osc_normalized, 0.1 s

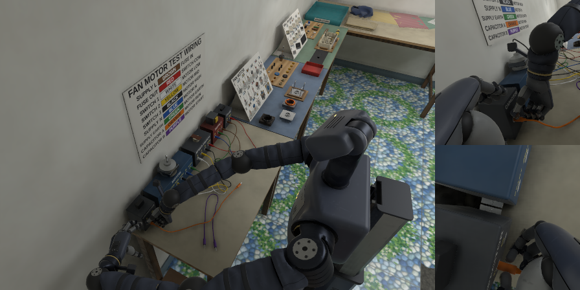R 687 120 45, 55 60 -58, -12 -63 -77, 7, tips 17 30 107, 18 60 109, 7 45 63, -10 43 56, -22 41 51. L 639 240 152, -16 -58 -80, -44 76 -47, 96, tips 15 12 123, 21 -106 124, 4 -106 125, -13 -107 122, -28 -104 102. Camera 188 613 1166, 25 -67 -70, -93 -37 1

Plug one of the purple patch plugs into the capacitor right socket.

[0.000, 0.000, 0.000, 0.000, 0.000, 0.000, 0.75, 0.000, 0.000, 0.000, 0.000, 0.000, 0.000, 0.000, -0.004, 0.012, 0.000, -0.004, 0.007, -0.003, -0.002, 0.011, 0.000, 0.000, 0.000, 0.000, 0.000, 0.000, -1.00, 0.000, 0.000, 0.000, 0.000, 0.000, 0.000, 0.000, 0.000, 0.000, 0.000, 0.000, 0.000, 0.000, 0.000, 0.000]
